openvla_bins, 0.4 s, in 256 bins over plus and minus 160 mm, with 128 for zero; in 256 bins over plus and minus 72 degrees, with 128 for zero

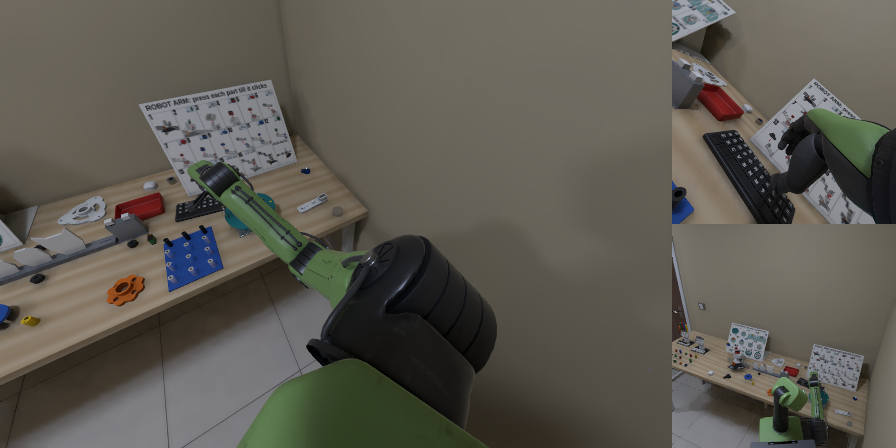R -391 -108 688, -25 29 92, -67 -74 5, 38, tips 15 21 125, 23 73 125, 6 73 125, -10 40 66. Base. Head -58 50. Camera 553, 0 -64 -77

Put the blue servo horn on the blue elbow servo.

169 99 177 113 147 142 102 128 128 128 128 128 128 128 128 128 128 128 128 128 128 128 128 128
